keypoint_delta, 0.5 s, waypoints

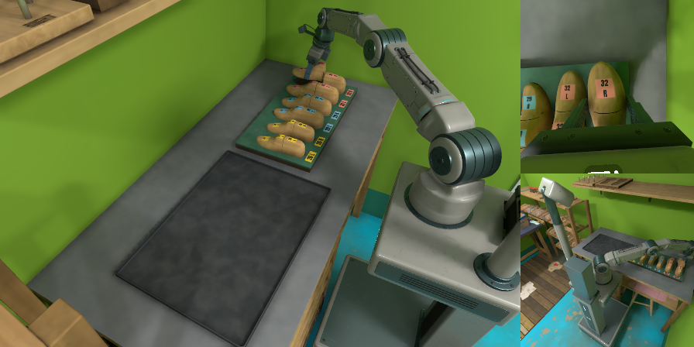R 200 726 1304, -20 97 10, 44 0 90, 69. Base. Camera 802, 0 71 71, 100 0 0

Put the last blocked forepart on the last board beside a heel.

R508508499501500505498500496 B500500500
